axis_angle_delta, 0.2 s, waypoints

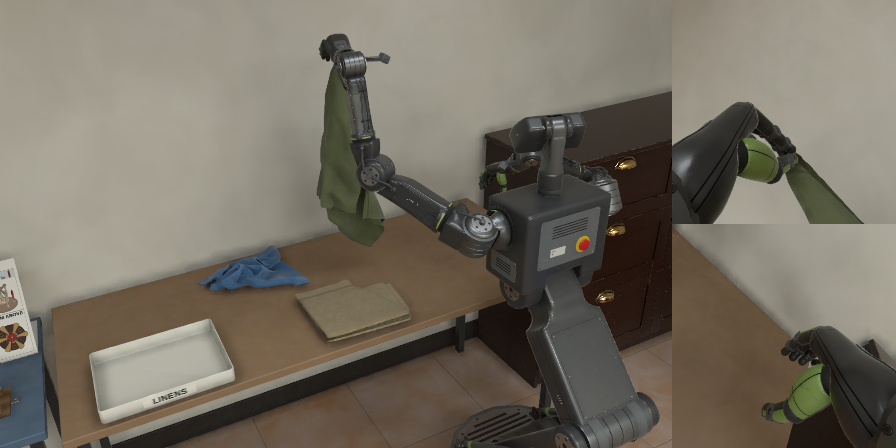R 443 -145 243, 18 3 -98, 97 17 18, 70, tips 15 4 125, 21 90 126, 4 89 125, -13 90 121, -28 92 108. L 566 352 752, 81 -14 -57, -56 10 -82, 0, tips 17 -37 124, 21 -50 126, 7 -48 126, -13 -47 121, -28 -49 109. Base. Camera -1165 1126 1166, 82 -35 -45, -42 -91 -6

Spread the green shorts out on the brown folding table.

right position: 0.0 0.1 0.0; rotation: -0.99 -0.11 0.03 0.2; gripper: 7.1; thumb: -0.1 0.0 0.0; index: 0.0 0.1 0.0; ring: 0.0 0.0 0.0; little: 0.0 0.0 0.0
left position: 0.0 0.1 0.0; rotation: -0.90 -0.27 -0.34 0.1; thumb: 0.2 -3.1 -1.5; index: -0.2 2.0 -0.9; middle: -0.3 0.9 -0.6; little: 0.0 0.0 0.0
base: 0.0 -0.6 0.0
